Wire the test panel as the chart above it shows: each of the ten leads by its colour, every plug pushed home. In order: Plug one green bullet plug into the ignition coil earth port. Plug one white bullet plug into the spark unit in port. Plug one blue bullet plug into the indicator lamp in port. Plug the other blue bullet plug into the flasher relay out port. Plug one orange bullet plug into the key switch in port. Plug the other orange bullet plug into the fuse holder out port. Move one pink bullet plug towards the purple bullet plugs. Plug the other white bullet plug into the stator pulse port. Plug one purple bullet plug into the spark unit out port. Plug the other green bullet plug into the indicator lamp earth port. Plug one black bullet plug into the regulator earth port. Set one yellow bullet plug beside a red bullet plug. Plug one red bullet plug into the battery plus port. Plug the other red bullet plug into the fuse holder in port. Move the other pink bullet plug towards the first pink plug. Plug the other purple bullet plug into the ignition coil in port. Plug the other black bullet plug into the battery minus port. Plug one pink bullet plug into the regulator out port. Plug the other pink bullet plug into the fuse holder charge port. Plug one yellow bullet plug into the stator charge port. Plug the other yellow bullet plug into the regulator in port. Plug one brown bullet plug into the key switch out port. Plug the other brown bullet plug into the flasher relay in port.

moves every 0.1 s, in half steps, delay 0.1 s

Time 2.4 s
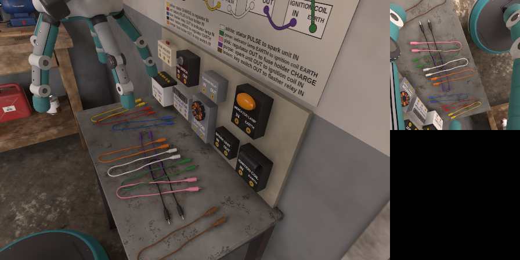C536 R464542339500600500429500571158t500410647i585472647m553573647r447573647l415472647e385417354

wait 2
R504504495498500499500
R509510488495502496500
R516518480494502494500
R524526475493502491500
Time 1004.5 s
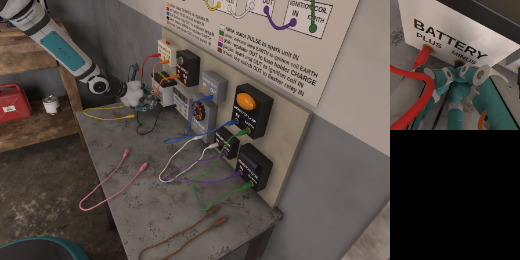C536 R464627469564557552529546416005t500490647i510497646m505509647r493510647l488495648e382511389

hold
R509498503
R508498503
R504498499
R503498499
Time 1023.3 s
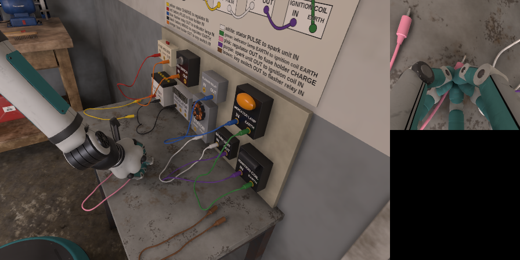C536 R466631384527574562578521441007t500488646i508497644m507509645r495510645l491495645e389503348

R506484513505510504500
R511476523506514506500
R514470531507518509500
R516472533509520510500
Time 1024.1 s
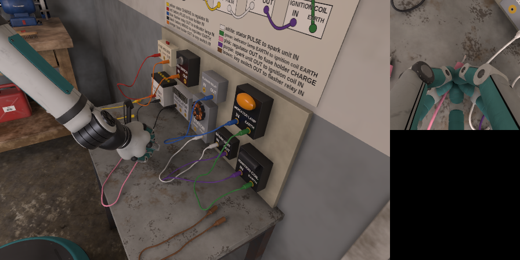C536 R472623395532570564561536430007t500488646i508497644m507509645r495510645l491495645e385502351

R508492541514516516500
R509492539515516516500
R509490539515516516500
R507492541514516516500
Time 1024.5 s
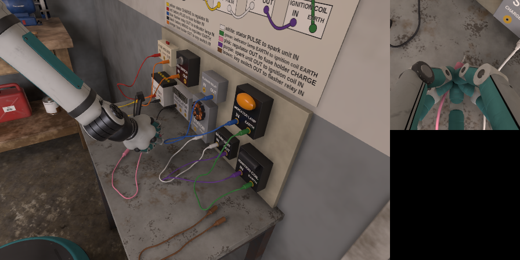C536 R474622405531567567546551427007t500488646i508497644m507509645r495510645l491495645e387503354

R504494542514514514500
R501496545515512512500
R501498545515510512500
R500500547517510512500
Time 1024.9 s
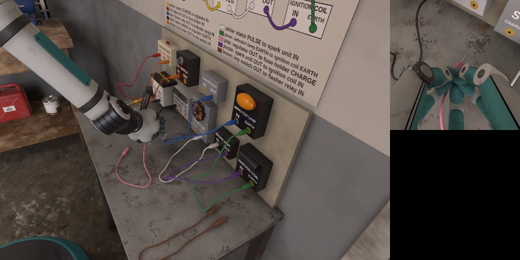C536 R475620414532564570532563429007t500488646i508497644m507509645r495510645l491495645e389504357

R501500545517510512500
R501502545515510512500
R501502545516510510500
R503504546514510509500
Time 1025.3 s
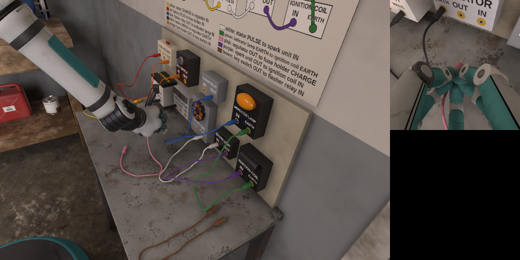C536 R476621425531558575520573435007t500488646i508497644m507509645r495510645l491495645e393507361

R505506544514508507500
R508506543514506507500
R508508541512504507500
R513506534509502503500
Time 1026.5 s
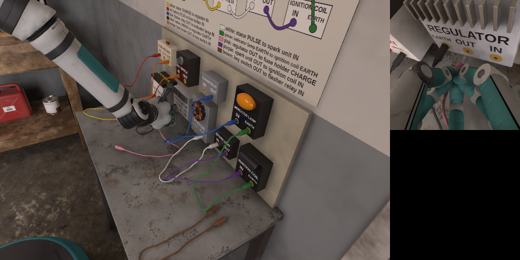C536 R482623442533549581509584446007t500488646i508497644m507509645r495510645l491495645e401514369

hold
hold
R499496497
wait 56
R501498498
R504496499
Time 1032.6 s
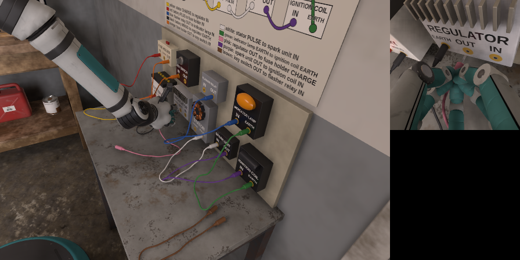C536 R482623442533549581509584446007t500488646i508497644m507509645r495510645l491495645e401514369

R506496500
R504496501
hold
hold
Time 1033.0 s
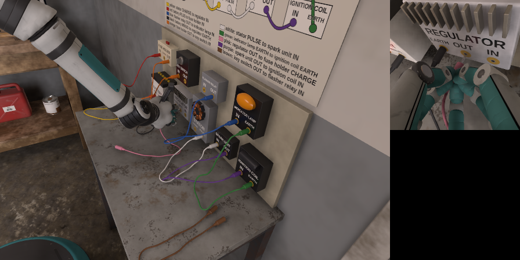C536 R484623443533549581509584446007t500488646i508497644m507509645r495510645l491495645e401514369

R501498498
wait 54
R498498499
R497498501
R499500502
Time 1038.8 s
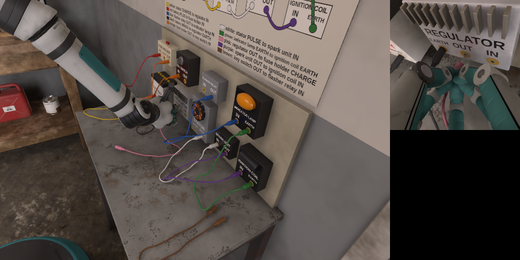C536 R484623443533549581509584446007t500488646i508497644m507509645r495510645l491495645e401514369

hold
R500498500
R502498501
hold
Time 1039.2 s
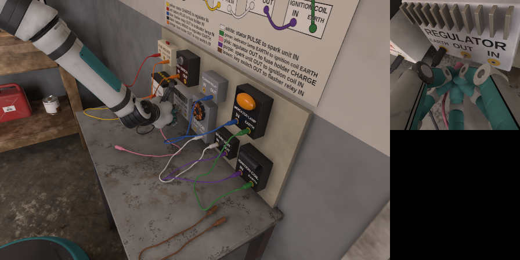C536 R484623443533549581509584446007t500488646i508497644m507509645r495510645l491495645e402515369

R501498498
hold
hold
hold
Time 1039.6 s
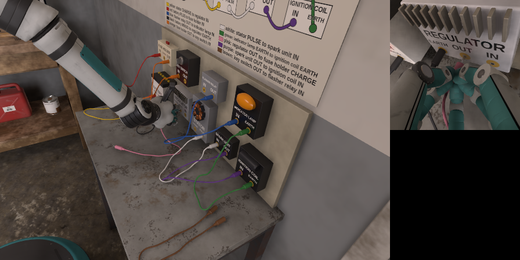C536 R484623443533549581509584446007t500488646i508497644m507509645r495510645l491495645e402515369

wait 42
R500498500
R502498501
R503498503
hold
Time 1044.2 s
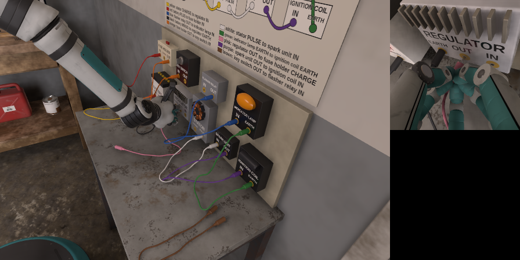C536 R485623443533549581509584446007t500489646i508497644m507509645r495510645l490496645e402515369

R504498501
hold
R506498502
hold
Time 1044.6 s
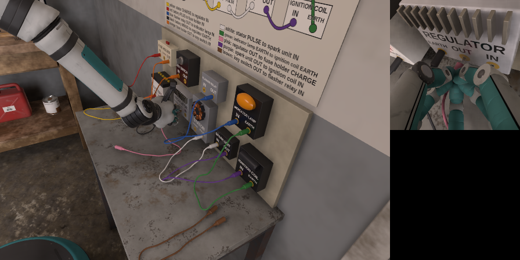C536 R485623444532549581509584446007t500489646i508497644m507509645r495510645l490496645e402515370

R506496502r505490494
R506496502
hold
hold
hold
hold
hold
Rm494491494
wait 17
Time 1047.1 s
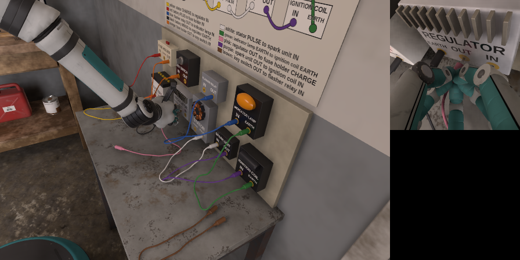C536 R485623444532549581509584446007t500489646i508497644m507509645r495510646l490496645e402516370

hold
R508496503
hold
R509494503
R511494504
hold
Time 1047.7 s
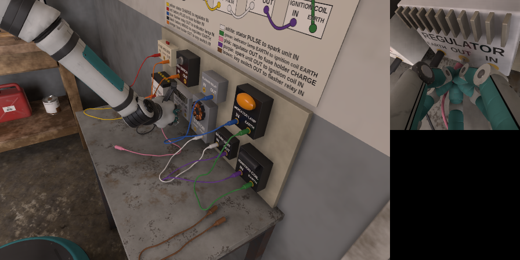C536 R485623444532549581509584446007t500489646i508498644m506509645r494510646l490496645e403516370

hold
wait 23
R506498502
R504498501m494492494
R502498501t500504497i497501498m496495496r503493496l507503496
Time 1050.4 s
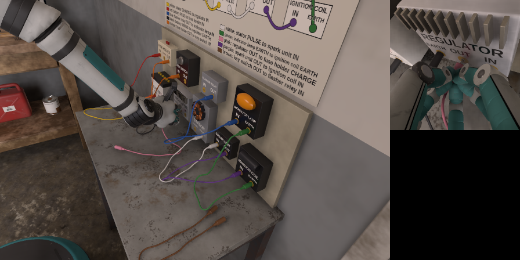C536 R486623444532549581509584446007t500489646i508498644m506509645r494510646l490496645e403516370

R500498500t500498499i504499501m501501499r499499499l499501499
R497498501504506495500t500494501i508497503m503505501r496503501l494499501
R495500502505512491500i508498502m503504501r495504501l494499501
R493502502505514491500l494500502
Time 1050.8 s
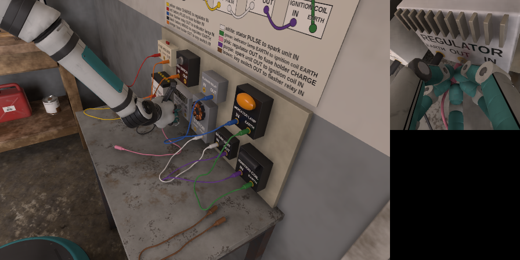C536 R486623444536547581509584447014t500484646i512496646m509512646r493512646l487495645e402515370

R491504501505514491500r495503502l495500502
R492504499505514491500r496502501l498500501
R494502498505514491500r498501501l501500500
Rr500500499
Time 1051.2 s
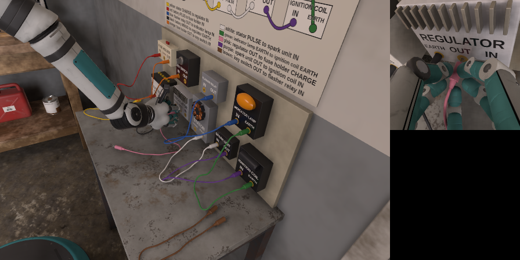C536 R485624444547541578509586449020t500483647i516495646m510514646r488515647l482494647e401515372

R496500499r501499500
hold
Rt500502500i499500500m499499500r501499500l502501500
Rt500505500i496501501m497497501r503497500l505502500
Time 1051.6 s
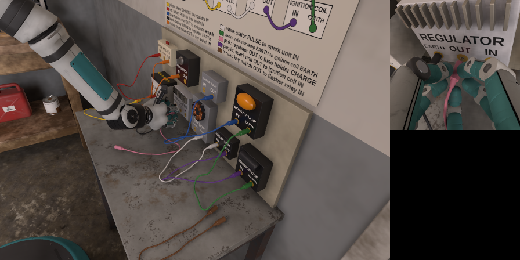C536 R484624444549540577509586450019t500483647i516495646m510514646r489514647l484495647e401515372

Rt500505500r504496500l505502500
Rt500506500i495501500m497496500r503496500l506502500
Rt500506499i494502499m496494499r503495499
Rt500501499i494502499r501499499l501500499
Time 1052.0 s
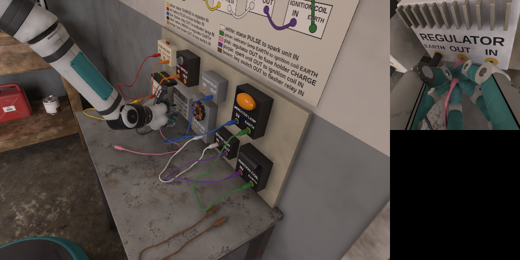C536 R484624444549540577509586450010t500488647i513496647m507511647r492512648l488496648e401515372

Rt500503498i496501498m498497498r502496498l505501497
Rt500507497i492503495m495493495r506492495l510503495
Rt500509496i490504493m494491493r507490494l513504493
hold
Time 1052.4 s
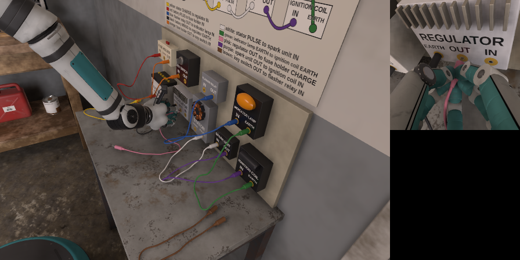C536 R484624444549540577509586450008t500489647i511496647m506509647r492511647l489496648e401515372

Ri490503494
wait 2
R500498500
R504498501500502500500t500509495i489503493m493490493r507490493l513505493
R506498502t500510495i488504493m492489493r508489493l514505492
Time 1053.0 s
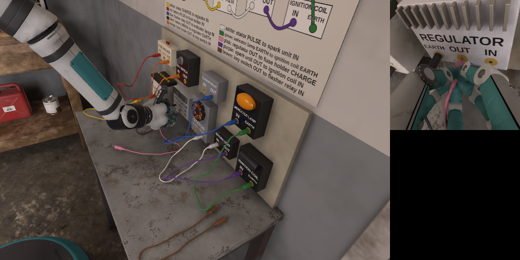C536 R484624444549540577509586450007t500489647i511497647m506509647r493511647l489496647e401515372

R508500503t500510494i487504492m492488492r508488492l515505491
R509500503
R511500506
R512500507
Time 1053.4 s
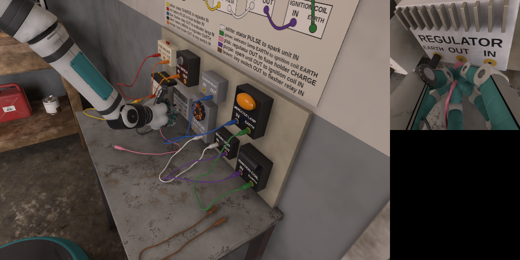C536 R485624444550540577509586450007t500490646i511497646m506509647r493511647l489496647e401515373

R515500505
R517500506
R516498508
R518498509
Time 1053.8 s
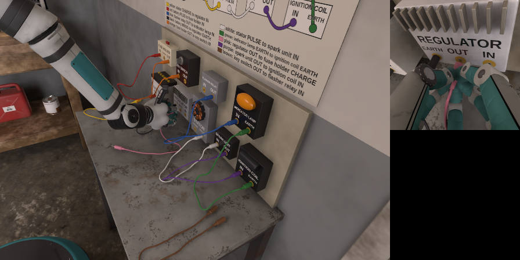C536 R485624444549540577509586450006t500490646i510497646m505510647r493511647l489497647e401516373

R520498509
R518500509
R518500509
hold
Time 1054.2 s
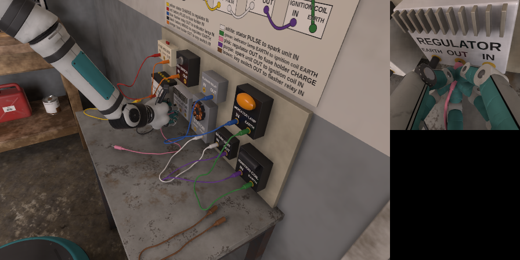C536 R486624445549540577509586450006t500490646i510497646m505510647r493511647l489497647e401516373

hold
hold
R509500503
R506498502
R504498499
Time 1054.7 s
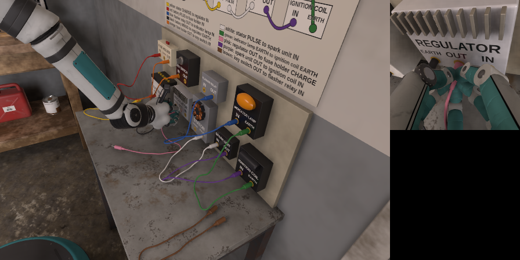C536 R486624445549540577509586450006t500490646i510497646m505509647r493511647l489496647e402516373

R503498499
R499498497
R497498497
R497498497
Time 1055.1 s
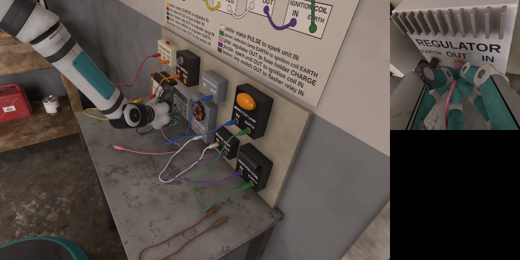C536 R486624445550540577509586450006t500490646i510497646m506509647r493511647l490496647e401515373

Rt500509495i490503494m494490493r506489493l513505492
Rt500507497i491502496m495491495r505491495l511504494
Rt500508496i490503495m494490494r506490494l512505493
Ri490503494m493490493
Rt500505497i494501496m496494495r504493495l508504495
R497498497t500502498i497500498m498497497r502496497l504502497
R495496492t500496499i504498500m502503499r498501499l497500499
R491494488t500499499i501499500m501500500r499499499l499501499
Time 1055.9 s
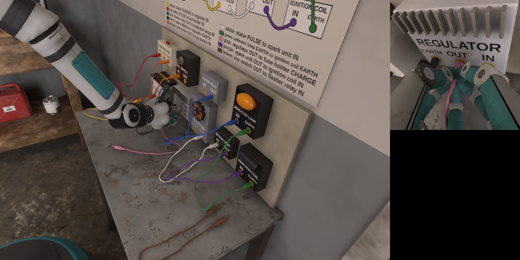C536 R486624445550540577509586450007t500489647i511497646m507509647r494511647l489496647e401515373

R492488482t500496500i503498500m503504501r497502500l496500499
R493484478t500494500i506498500m504505501r495505500l493499499
R491484478t500491500i509497500m506508500r492508499l489498498
R489488477t500493500r494507500l491498499
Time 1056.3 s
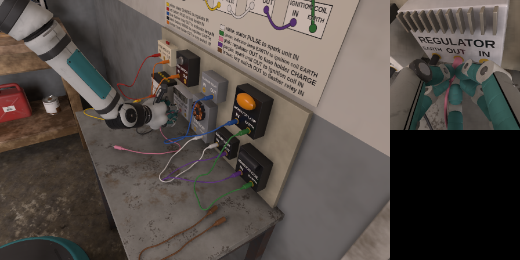C536 R484622442550540577509586450015t500484646i514495646m509512647r491513647l485495646e399513371

R486482474496496499500r497504500l496498500
R481478470492492497500r500501501l500499501
R483476470491490497500
R486480474488488498500
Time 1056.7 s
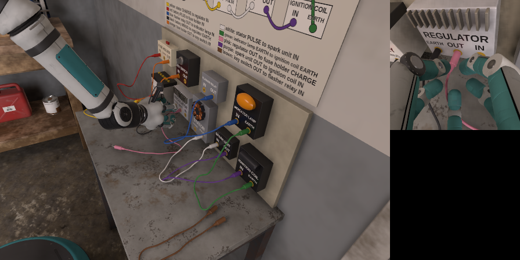C536 R481618436548542577511584447030t500478646i521493646m513518646r486519646l477493646e395509367

R490484480490488498500
R494486487492492497500
R496492492496496499500
hold
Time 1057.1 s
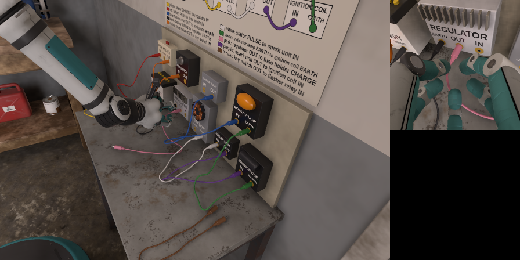C536 R479615432543547577517580442030t500477646i522493646m514519646r486519647l478493646e391506363

hold
R500498500
hold
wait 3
Re506498502
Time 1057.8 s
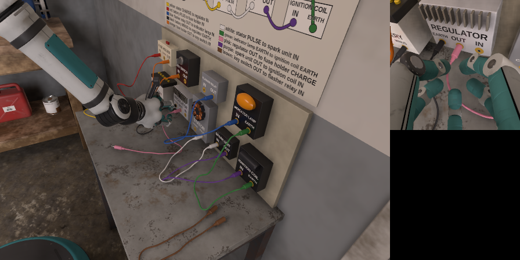C536 R479615432543547577517580442030t500477646i522493646m514519646r486519647l478493646e391506363

R498500499e509494503
Re513492505
Re515490505
Re517488506
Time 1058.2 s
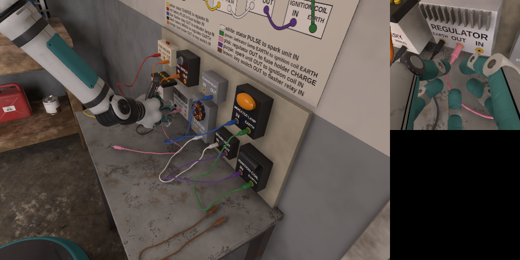C536 R479615432543547577517580442030t500477646i522493646m514519646r486519647l478493646e393505364

Re519486507
Re523486508
Re524484509
Re526484509
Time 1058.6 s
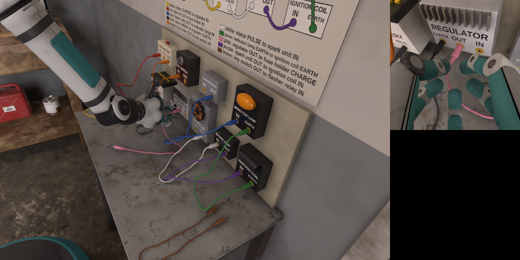C536 R479615432543547577517580442030t500477646i522493646m514519646r486519647l478493646e397502365

Re526484509
Re526484509
Re526486509
Re526486509
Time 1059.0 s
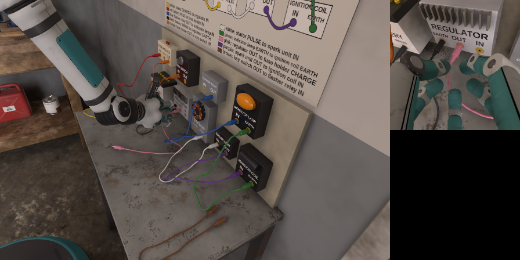C536 R479615432543547577517580442030t500477646i522493646m514519646r486519647l478493646e403498367

Re526486509
Re526486509
Re526488509
Re524488509
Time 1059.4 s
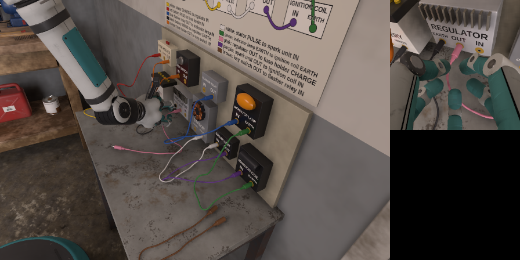C536 R479615432543547577517580442030t500477646i522493646m514519646r486519647l478493646e408495369

Re524490509
Re524490509
Re523490508
Re521492507
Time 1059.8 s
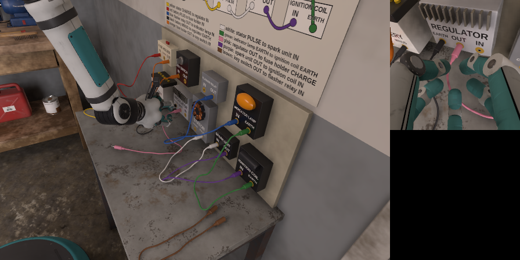C536 R479615432543547577517580442030t500477646i522493646m514519646r486519647l478493646e414492370

Re521492507
Re519492507
Re513494505
R499496497e509496503
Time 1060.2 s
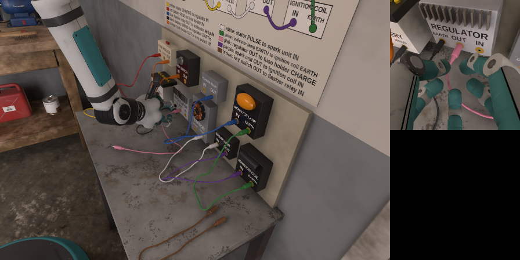C536 R479615432543547577517580442030t500477646i522493646m514519646r486519647l478493646e418490372

Re508496503
hold
hold
hold
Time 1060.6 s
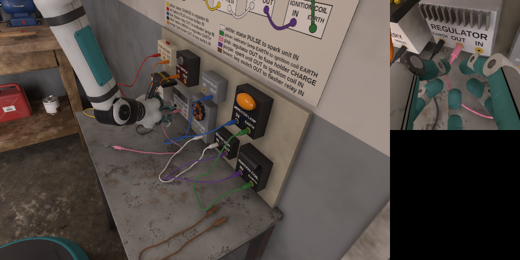C536 R479615431543547577517580442030t500477646i522493646m514519646r486519647l478493646e420490372

R498496499
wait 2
R495496496499494496500
R490494492498486493500
R485494488496478488500
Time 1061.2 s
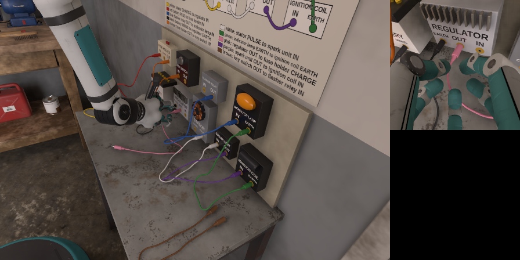C536 R478615431542547578519579442030t500477646i522493646m514519646r486519647l478493646e420490372

R481492487495472485500
R479492488495470485500
R479492486495470483500
R479492486497470484500
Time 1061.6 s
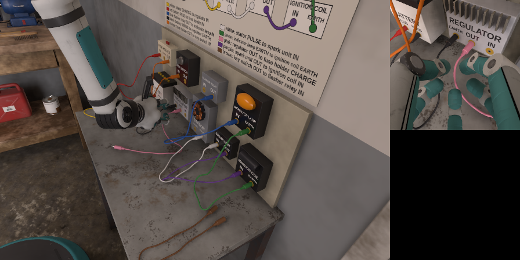C536 R474614429531546583538574445030t500477646i522493646m514519646r486519647l478493646e421489368

R479494486497470484500
R481496487497470484500
R481496487497468484500
R481498487497468484500
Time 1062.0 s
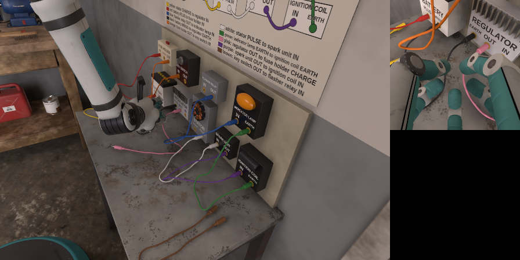C536 R470613427517545588558567454030t500477646i522493646m514519646r486519647l478493646e422490364

R479500486497470484500
R482500485497470484500
R482502485497470486500
R481502487497468486500
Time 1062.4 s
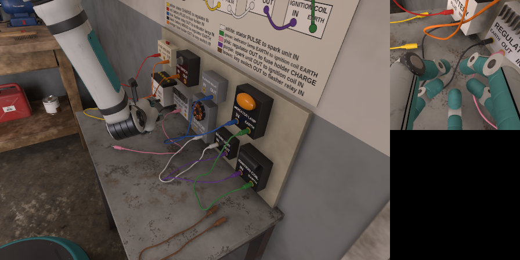C536 R466613424502546589575558468030t500477646i522493646m514519646r486519647l478493646e423491361

R483502488497468484500
R483504488497470484500
R483504489498470487500
R483502489498468487500
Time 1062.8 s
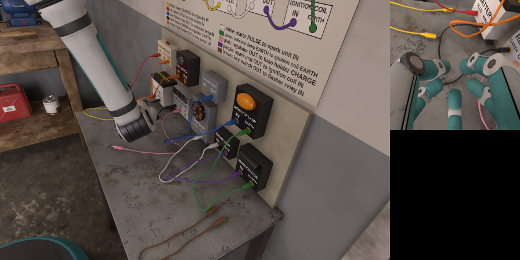C536 R462614421487549586587548486030t500477646i522493646m514519646r486519647l478493646e424492360

R481502487497468486500
R481500487497468486500
R481500487498468487500
R483502488498468489500
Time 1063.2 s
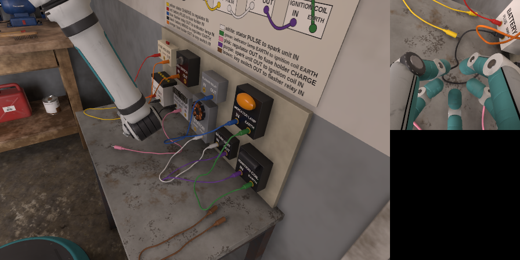C536 R457615418472553580592538507030t500477646i522493646m514519646r486519647l478493646e425494360

R485504488498468489500
R484504490496468488500
R484506490496468488500
R487508489498468489500
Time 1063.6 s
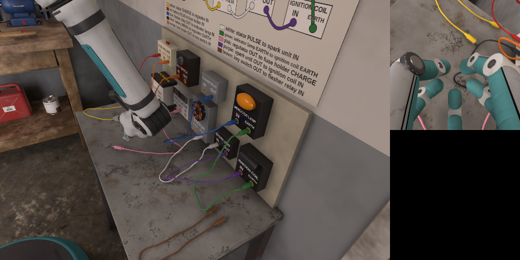C536 R454616415459558571591530529030t500477646i522493646m514519646r486519647l478493646e425495362

R489510490497468490500
R491510490497466490500
R490510492497466490500
R488512491495468490500
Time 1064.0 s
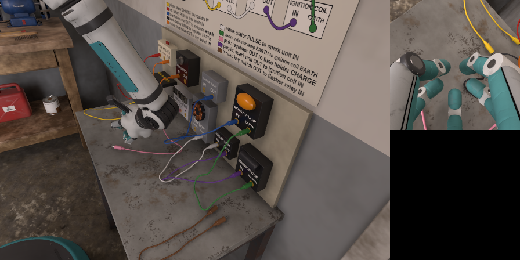C536 R451619413447563558583524550030t500477646i522493646m514519646r486519647l478493646e426497365

R488512491495468492500
R489510490496466492500
R489510490496466492500
R489510490496466494500
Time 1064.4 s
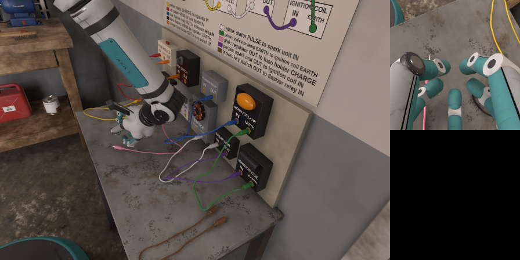C536 R449622410439568541569520569030t500477646i522493646m514519646r486519647l478493646e426499369

R489510490494466494500
R491510490496470494500
R492508493495474496500
R494504494497480497500
